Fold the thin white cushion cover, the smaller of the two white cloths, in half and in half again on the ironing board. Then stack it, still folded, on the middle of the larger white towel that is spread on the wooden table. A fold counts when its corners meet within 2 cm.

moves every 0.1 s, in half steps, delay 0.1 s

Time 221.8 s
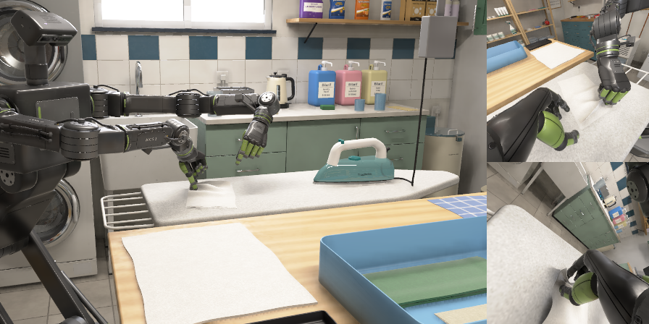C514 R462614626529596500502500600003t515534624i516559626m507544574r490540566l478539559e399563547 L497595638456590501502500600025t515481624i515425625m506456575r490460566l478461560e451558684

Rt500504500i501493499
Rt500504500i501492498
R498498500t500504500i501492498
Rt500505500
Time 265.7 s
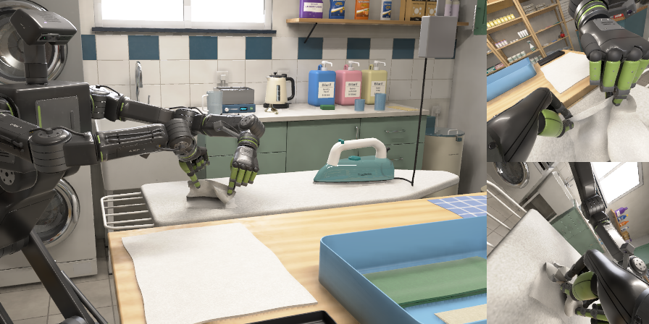C514 R467601587528593522492480598000t514538625i517551625m507545563r490543556l478542551e389565527 L492606585472594480492518598000t511460625i517450625m507455563r490457556l478458551e451571668

hold
hold
hold
Lt507477491
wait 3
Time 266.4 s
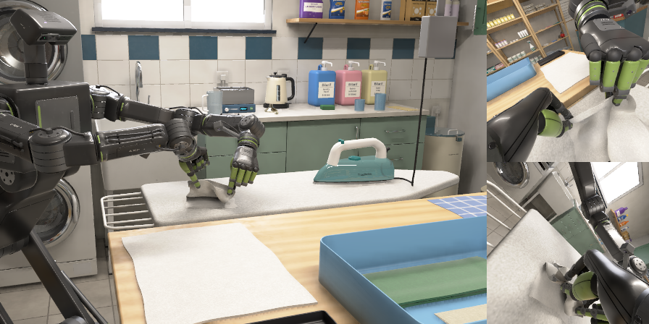C514 R467601587528593522492480598000t514538625i517551625m507545563r490543556l478542551e389565527 L492606585472594480492518598000t508459624i518451625m507455563r490457556l478458551e451571668

hold
hold
R497490504498500500500 L495486505501500494500
R497484507 L496474511502498490500i503520490
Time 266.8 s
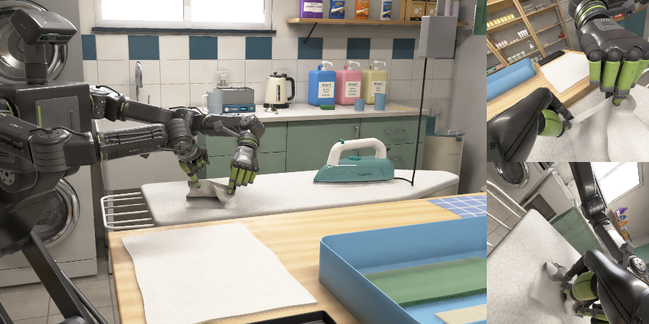C514 R467601587528594522492480598000t514538625i517551625m507545563r490543556l478542551e389565527 L492606585472594481492518598000t507458624i518452625m507455563r490457556l478458551e451571668

R493476513498500500500 L494462519503496486500t510478492
R493472517498500500500 L493458527503496484500e502476545
R494468523498498500500 L492456533503496482500
R494470529498498500500 L493456537503496482500
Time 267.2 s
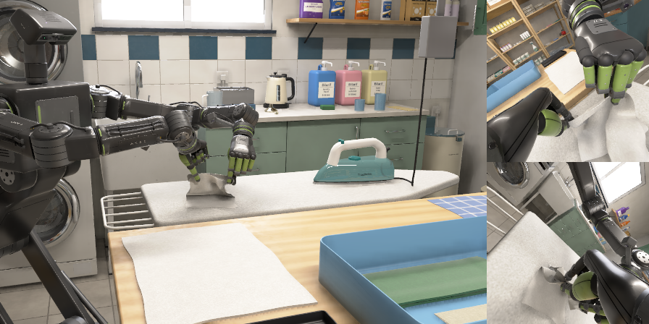C514 R467596590528594520491481598000t514538625i517551625m507545563r490543556l478542551e390562528 L492598590483597482491517598000t505454622i518456623m507455563r490457556l478458551e451567676

R493470537496500499500 L493460546503498484500
R492472543 L495464550503498486500t512483494
R493480548498498500500 L493472556502498490500
R492486551e514488525 L491482557502498492500
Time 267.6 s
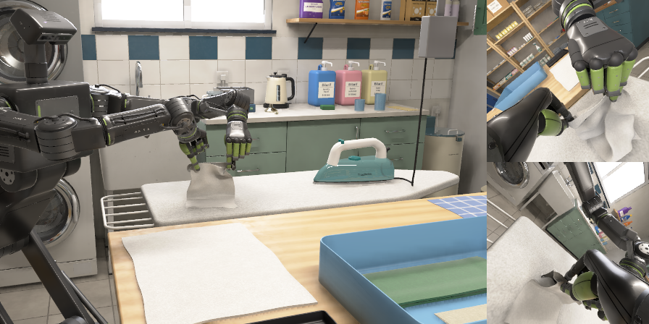C514 R466590599528594518491484598000t514538625i517551625m507545563r490543556l478542551e392558531 L491590600495599484491516598000t505453622i519457623m507455563r490457556l478458551e450563688

R492494553498500500500e514490525 L493492558501498494500
R490500553e514494525 L493498556
R492502543e512496523 L493502546502500498500
R494502531 L494502533
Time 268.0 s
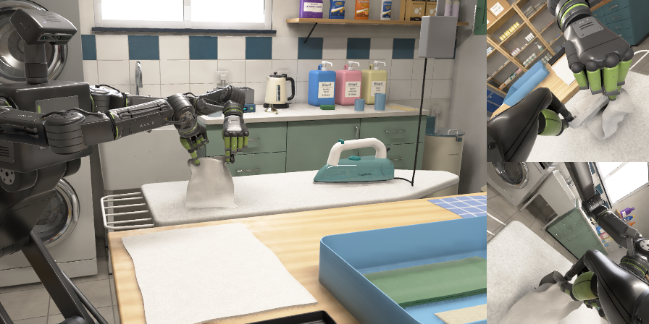C514 R465590610528594517490485598000t514538625i517551626m507545563r490543556l478542551e395556536 L490589613499599484490516598000t505453622i519457623m507455563r490457556l478458551e446563700

R495502515 L497504518
L497500506500500500500
hold
hold
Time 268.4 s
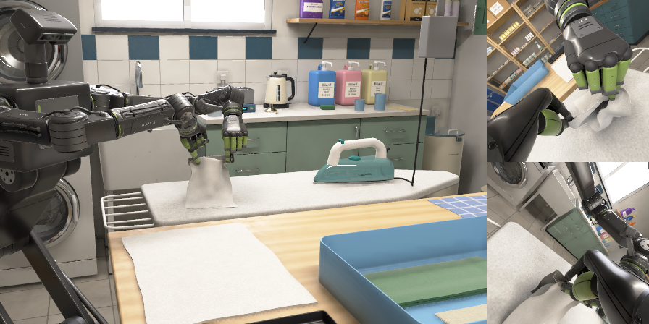C514 R465590613528594517490485598000t513538625i517551625m507545563r490543556l478542551e396556538 L490590616499599485490515598000t505453622i519457623m507455563r490457556l478458551e444563703

hold
hold
hold
hold
hold
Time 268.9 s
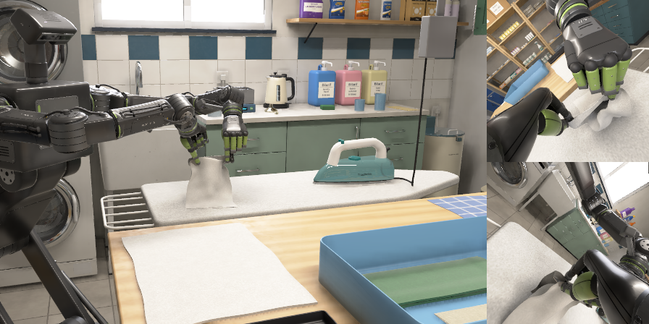C514 R465590613528594517490485598000t513538625i517551625m507545563r490543556l478542551e396556538 L490590616499599485490515598000t505453622i519457623m507455563r490457556l478458551e444563704

hold
hold
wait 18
R497510493 L499502494
R498524487 L499506485498500500500
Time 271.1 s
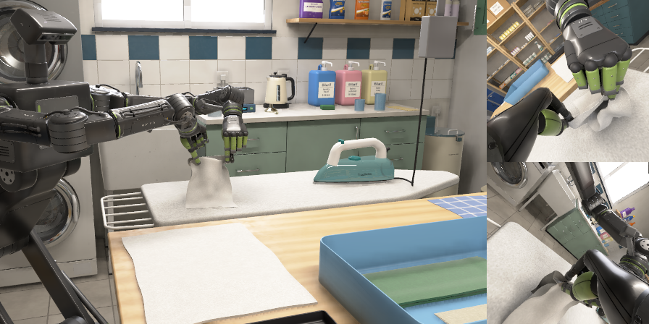C514 R465590613528594517490485598000t512538625i517551625m507545563r490543556l478542551e396556538 L490590616499599485490515598000t505453622i519457623m507455563r490457556l478458551e444563704

R500532480502500500500 L500510478496502499500
R503534474 L502512470496502499500
R504528470502500500500 L501514462496500499500
R502524468502502500500 L500516455496500499500
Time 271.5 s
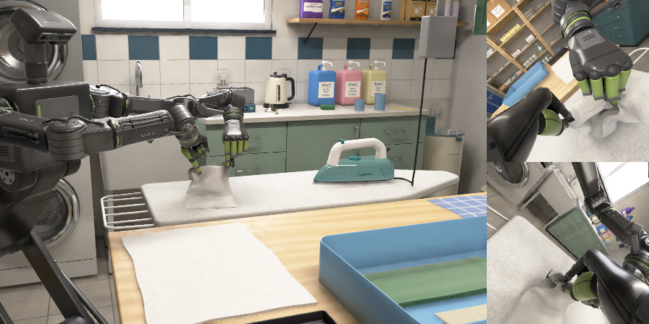C514 R466598609528594518490484598000t512538625i517551625m507545563r490543556l478542551e395561537 L491593610499598482491517598000t505453622i519457623m507455563r490457556l478458551e445564701

R501520465502502498500 L501518451496500499500
R502520466 L502522449496500497500t512483494e511510465
R502520468502500500500 L501528451496502497500i502513493e509512465
R502522470 L502532456494502499500e506518467
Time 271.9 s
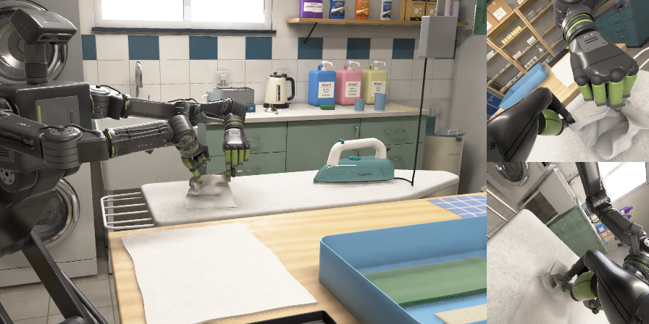C514 R467603602528594520491482598000t512538625i517551625m507545563r490543556l478542551e393565534 L492598600500598480491520598000t505451621i519463620m507454563r490457556l478458551e447567694

R501524474502500500500 L503534462i501507496
R501526476502502500500 L502536466496500499500i501505497
R498522479 L501530472
R497522483 L499528475496500499500
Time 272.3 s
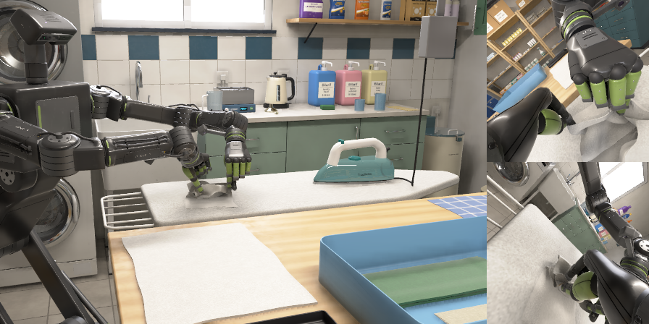C514 R468608596528594521492480598000t512538625i517551625m507545563r490543556l478542551e392569532 L493606592499597477492523597000t506448621i520466619m507454563r490457556l478458551e449571687

R498518487 L499522482
R497514493502500500500e500504502 L498516487
R496504497 L499506494
hold
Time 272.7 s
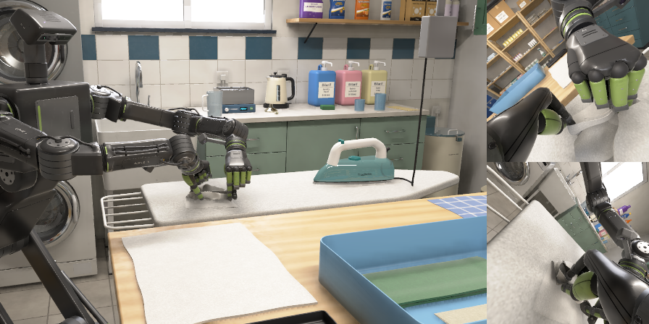C514 R468612594528594522492480598000t512538625i517551625m507545563r490543556l478542551e391571532 L493611588500597475492525597000t506448621i520466618m507454563r490457556l478458551e448574684

R496498499
hold
L498496502
R495488503498500500500 L497484506
R495474507 L495468513
R493462513498498500500 L495452524502498498500
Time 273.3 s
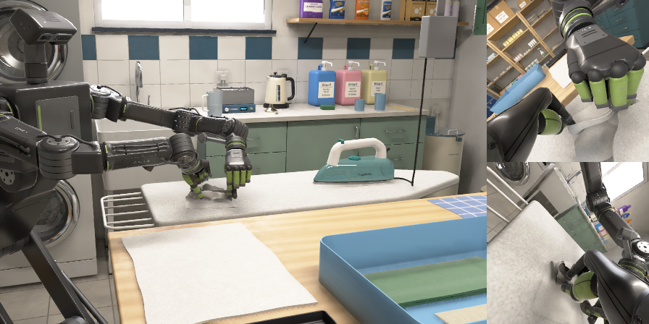C514 R468611594528594521492481598000t512538625i517551625m507545563r490543556l478542551e391570532 L493609589500597475492525597000t506448621i520466618m507454563r490457556l478458551e448574684

R492458519496498499500 L496448534
R490458529496498499500 L494448544502498500500
R489462535496498499500 L494452554
R490470541496498499500 L492462562502498500500
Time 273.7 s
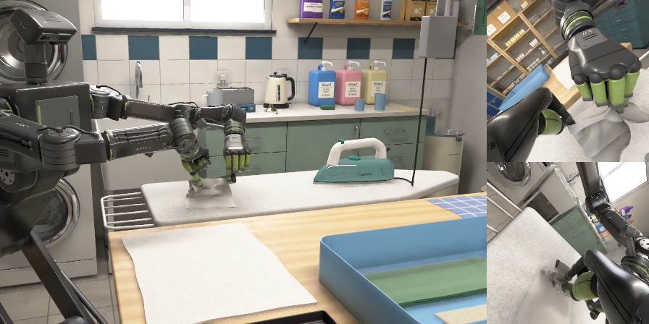C514 R467603599528594519491483598000t512538625i517551625m507545563r490543556l478542551e393565533 L492599597501597476490523597000t506448621i520466618m507454563r490457556l478458551e448569690

R489478547496498499500 L493470568
R487490548496498499500e512484523 L492484572504500501500e482486552
R487500548496498499500 L493496570e478488551
R487510544 L493508566502498500500
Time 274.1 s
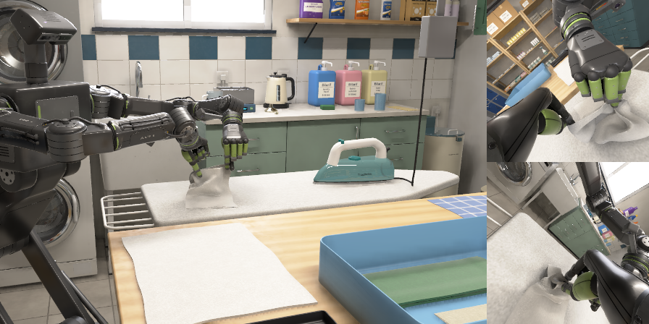C514 R466599610529594517489486598000t512539625i517551625m507545563r490543556l478542551e395561537 L490595611501598478489522597000t506448621i520466619m507454563r490457556l478458551e444566702

R488518542498498502500 L494518564
R487524536496498501500 L493528558504498501500
R488526530496498499500 L495532550
R490524520498498500500 L495528538
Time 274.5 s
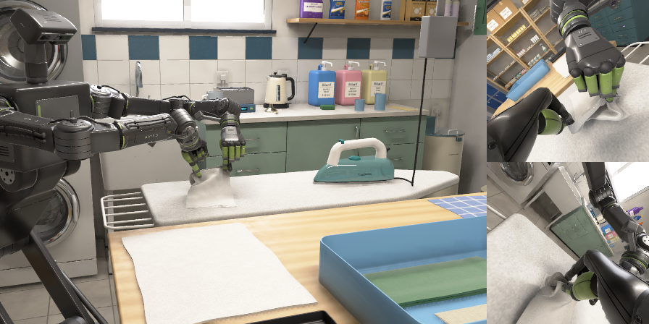C514 R465603619528595515488488599000t511539625i517551626m507545563r490543556l478542551e397562542 L488600623500598479487521597000t506448620i520465619m507454562r490457556l478458551e439566712

R489518514498498500500 L497522528
R491510504 L499510518
hold
R494500497 L503498505502500498500
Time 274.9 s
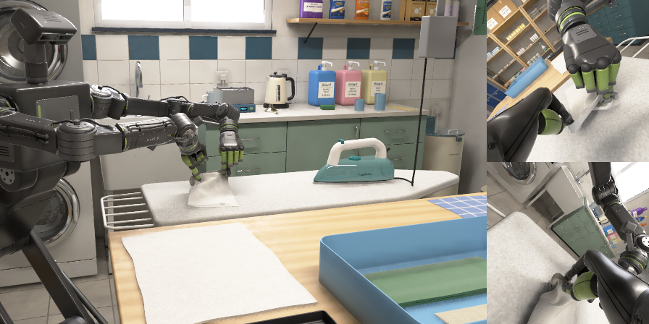C514 R464606622529595514487490599000t510539624i517551626m507545563r490543556l478542551e398563544 L487604628500598479487521597000t506448620i520465619m507454562r490457556l478458551e436567716

hold
hold
R494498487 L502494492
R495496475502500502500 L502490480
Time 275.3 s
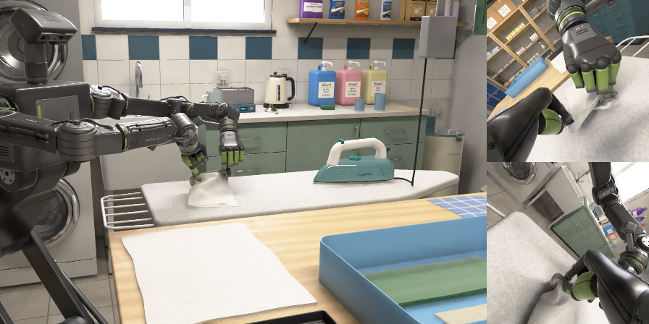C514 R464606622529595514487489599000t510539624i517551626m507545563r490543556l478542551e398563544 L487604628500598480487520597000t506448620i520465619m507454562r490457556l478458551e436567716

R497494463504502503500 L502486466498502500500
R498494457504502501500 L504486458
R498496455504502501500 L504488450498502498500
R498500455504502501500e488504475 L504492448498502498500
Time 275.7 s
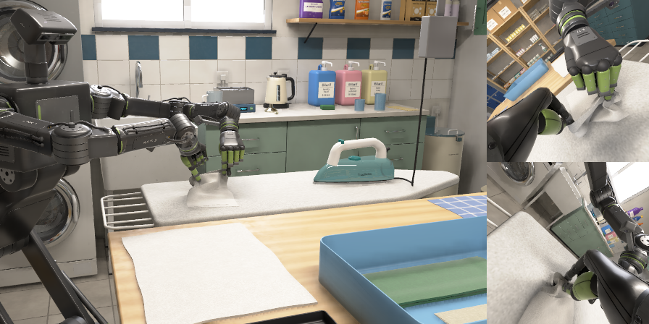C514 R464605615528595516488487598000t510539624i517551626m507545563r490543556l478542551e396564540 L488602620500598479488521597000t506448620i520465619m507454562r490457556l478458551e439568711

R500504455504502501500e488506477 L506496446
R500506459504500501500e491508482 L506500446498502500500e520502457
R501510462504500501500 L504506446
R501514464504502501500 L504510448498500500500
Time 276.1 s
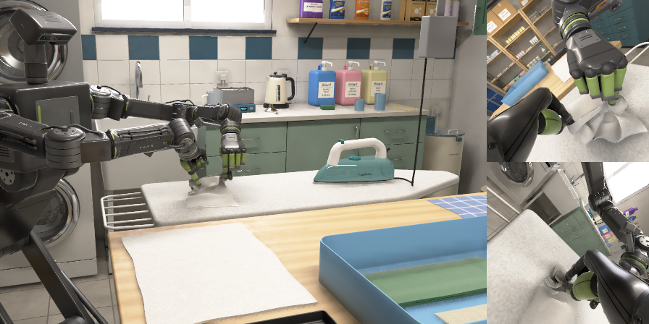C514 R465606606528594519488484598000t510539624i517551626m507545563r490543556l478542551e394565535 L489602608500597477489522597000t506448620i520465619m507454562r490457556l478458551e443569703

R502516468504502501500 L505516454496500499500
R501514472504502501500 L504518460
R500514478 L501520465498502498500
R499512482502500500500 L500518469
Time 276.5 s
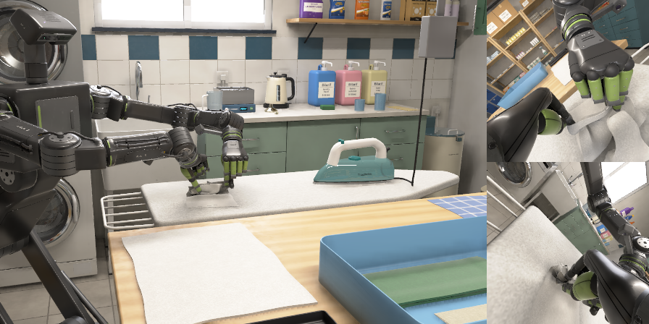C514 R466610600527594521490481598000t511539624i517551626m507545563r490543556l478542551e392569533 L491606599500597476489524596000t506448620i520466619m507454562r490457556l478458551e446571695

R501508486502500498500 L499514473
R500506490 L498510479
R499504496 L496506489
hold
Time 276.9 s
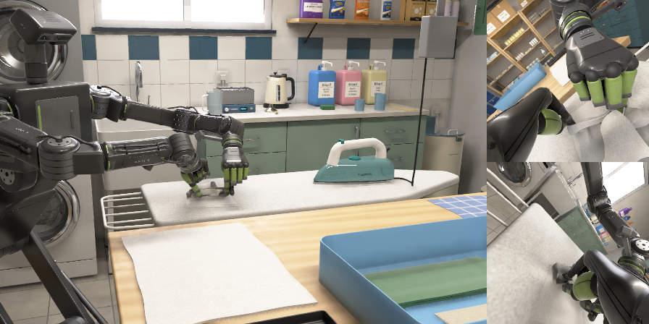C514 R467612597528594522490480597000t511539624i517551626m507545563r490543556l478542551e391571532 L491610594501597476490524596000t506448620i520466618m507454562r490457556l478458551e447573690

hold
Lt510489496
hold
R497496495t506514495i502486494m500499503r500499502l500499501
Rt505500498i499503499m500499506r500499504l500499503
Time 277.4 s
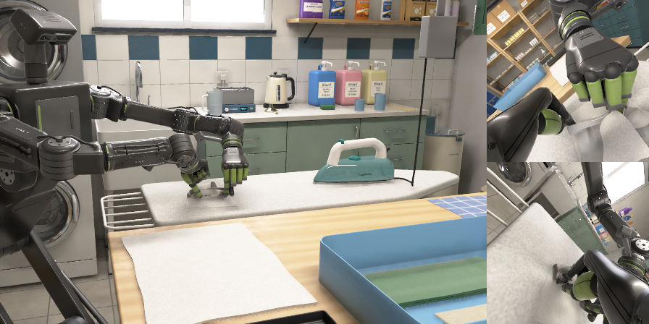C514 R467612598528594522490480597000t511539624i517551626m507545563r490543556l478542551e391571533 L491610594501597475490524596000t507448620i520466618m507454562r490457556l478458551e447574690

R497496493t505491500i498513500m500499510r500498508l501497506
R497494493t505489500i498515500m499500509r500499505l501498507
R498492491t503489501i498513500
R495488493t500495500i499505500r500500502
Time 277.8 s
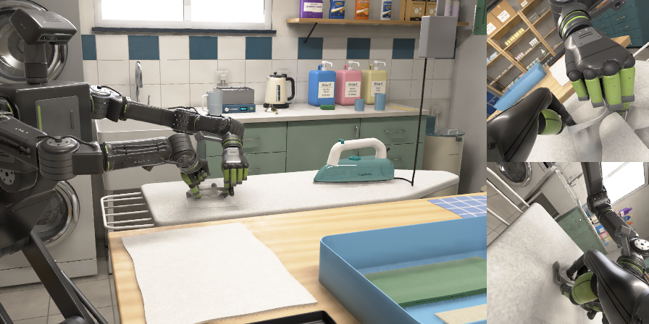C514 R467612596528594522490480597004t515533624i516561625m507544572r490541563l479539557e391571532 L491610594501597475490524596000t507447620i520467618m507454562r490457556l478458551e447574690

R493480495t500499500i499500500r500500502l500500501
R491472496t499501500i500499500r500500502l500500501
R489464496
R487458493500500502500t500498500i500502500r500499501
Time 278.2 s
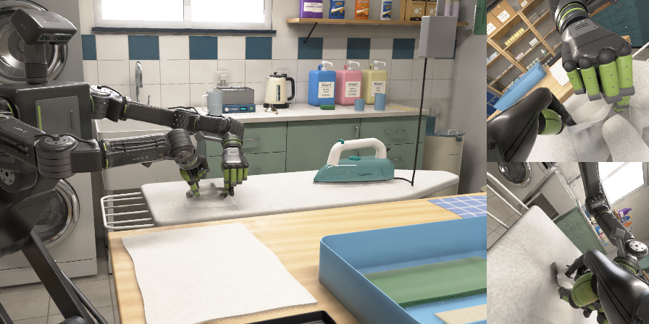C514 R466608595528594522490480597011t515528624i515565625m506544574r490541565l479539559e391569530 L491610594501597475490524596000t507447620i520467618m507454562r490457556l478458551e447574690

R484456487497500506500t500498500r500499501e500466490
R481460480494498509500t500496500i500504500
R479472473494498511500
R481484472493498513500
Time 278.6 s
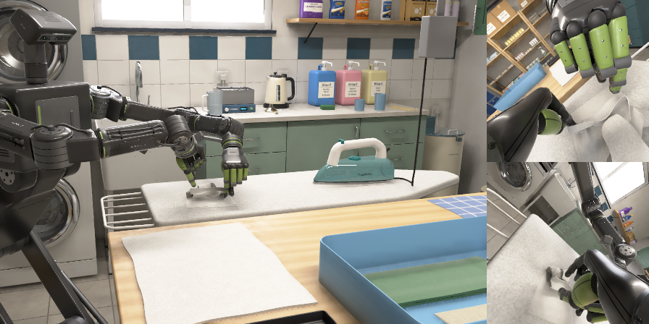C514 R463600593524595520490482598014t515527624i515567625m506544574r490540566l479539560e390563528 L491610594501597475490524596000t507447620i520467618m507454562r490457556l478458551e447574690

R488492479
hold
hold
hold
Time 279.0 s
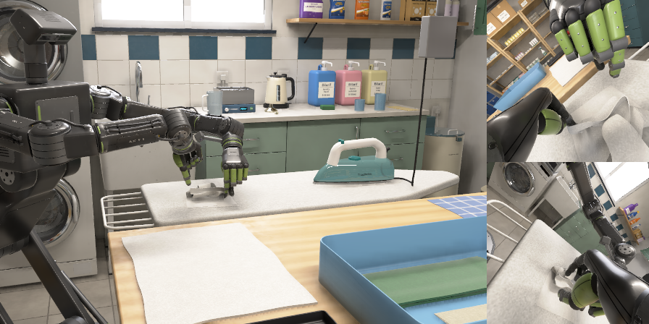C514 R461598589519597517490485598017t515525624i516569625m506544574r490540566l479539560e390561527 L491610594501597475490524596000t507447620i520467618m507454562r490457556l478458551e447574690

hold
R498502512496494499500
R499508524494488497500
R504516533495486495500
R507524538495484495500
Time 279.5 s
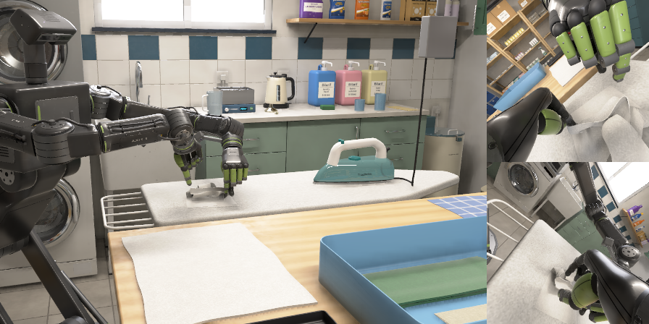C514 R461599591519597516486487598017t515525624i516569625m506544574r490540566l479539560e391561530 L491610594501597476490524596000t507447620i520467618m507454562r490457556l478458551e447574690

R508530534493484495500
R506532523493484495500
R502530513495484495500
R499524506495486495500
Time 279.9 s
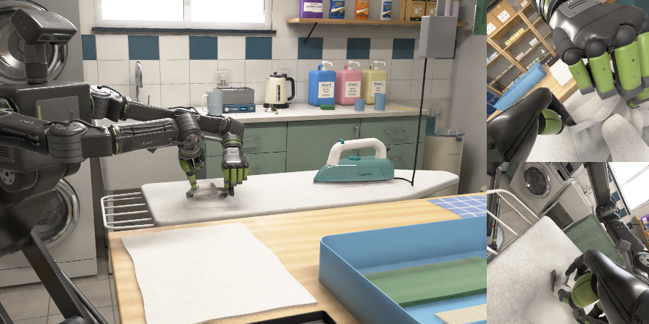C514 R463606598520597514474492596017t515525624i516569625m506544574r490540566l479539560e396563538 L491610594501597475490524596000t507447620i520467618m507454562r490457556l478458551e447574690

hold
R496502499
hold
Rt500505500i499496500
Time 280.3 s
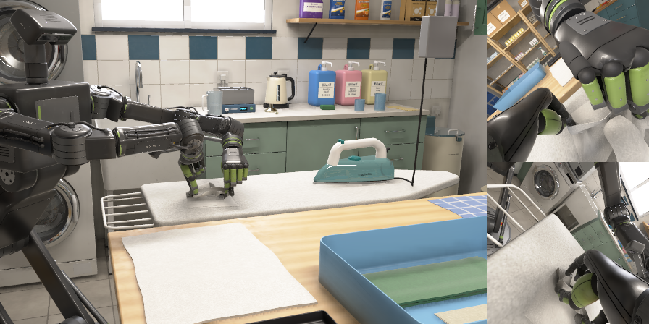C514 R464609599522597513467495594017t515525624i516569625m506544574r490540566l479539560e397564541 L491610594501597475490524596000t507447620i520467618m507454562r490457556l478458551e447574690

hold
Rt500505500i500496500
Rt500504500i500495500
Rt500504500i500495500
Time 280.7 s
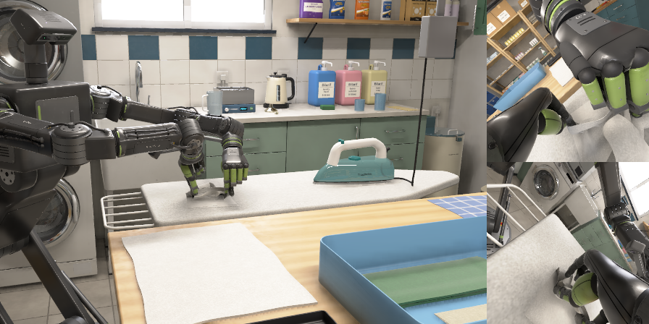C514 R464609599521597513468495594010t515530624i515565625m506544574r490540566l479539560e396564540 L491610594501597475490524596000t507447620i520467618m507454562r490457556l478458551e447574690

Ri500495500
Rt500504500i501495500
Rt500504500i501495500
Rt500504500i501495500
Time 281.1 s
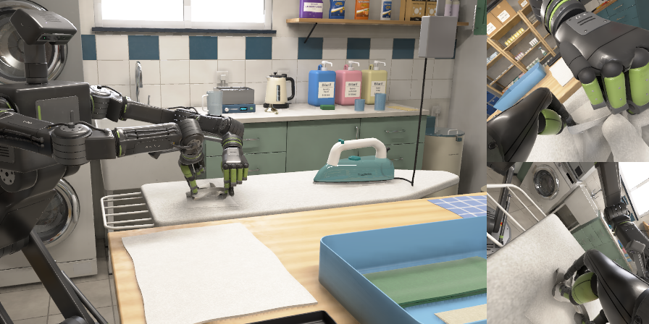C514 R464609599522597513468495594003t515534624i516559626m506544574r490540566l479539560e396564540 L491610594501597475490524596000t507447620i520467618m507454562r490457556l478458551e447574690

Rt500504500i500495500
Rt500504500i500495500
Rt500504500i501495500
Rt500505500i501494499
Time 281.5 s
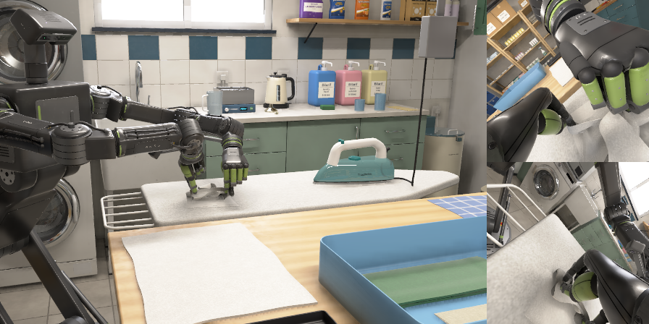C514 R464609599522597513468495594000t515538625i516554626m506544574r490540566l479539560e396564540 L491610594501597475490524596000t507447620i520467618m507454562r490457556l478458551e447574690

Rt500505500i501493498
Rt500507499
Rt500506499i500496499
Rt501509497i502492498m501500499r500500499l500500499
Rt501514495i502487495m501500497r500500497l501500497
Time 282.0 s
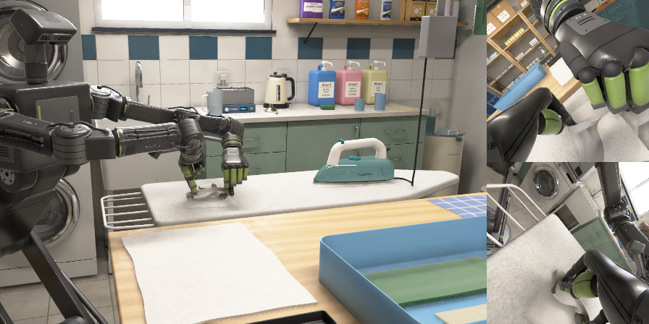C514 R464609599522597513468495594000t515539626i516553626m506544574r490540566l479539560e396564540 L491610594501597475490524596000t507447620i520467618m507454562r490457556l478458551e447574690

Rt502516494i503483494
Rm500500497r500500497
Rm500500497r500500497l501500497
Rm500500497
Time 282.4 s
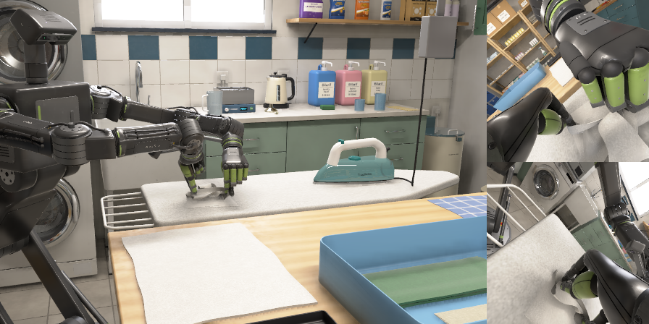C514 R464609599522597513468495594000t515539625i518552626m507544571r490540563l479539557e396564540 L491610594501597475490524596000t507447620i520467618m507454562r490457556l478458551e447574690

Rm500500497r500500497
Rm500500497r500500497l500500498
Rm500500497l500500498
R497492495m500500497r500501498l500501498 L499494496
R496482487502504498500m500500497 L500490492
